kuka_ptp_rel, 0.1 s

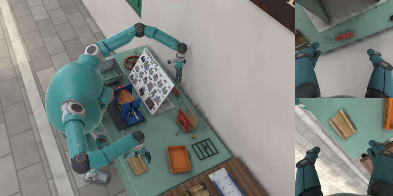R joints 79 91 -67 118 97 -81 46, 400 -335 172, 0 1 -100, 100 0 0, 123, tips 0 -70 145, 12 69 147, -12 69 147. L joints 118 59 -124 62 -51 72 112, 590 349 202, -1 0 -100, -15 99 0, 120, tips 0 69 145, 12 -68 147, -12 -68 147. Torso joints 467. Base. Camera 487 -1035 1581, -5 63 -77, 99 12 4

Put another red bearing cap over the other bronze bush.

R: PTP_REL {A1 0.02, A2 -0.11, A3 -0.02, A4 -0.02, A5 -0.03, A6 -0.05, A7 0.08}
R: GRIP(122.2)
L: PTP_REL {A1 -3.12, A2 -0.73, A3 0.78, A4 0.09, A5 -1.22, A6 -2.78, A7 6.47}
L: GRIP(119.9)
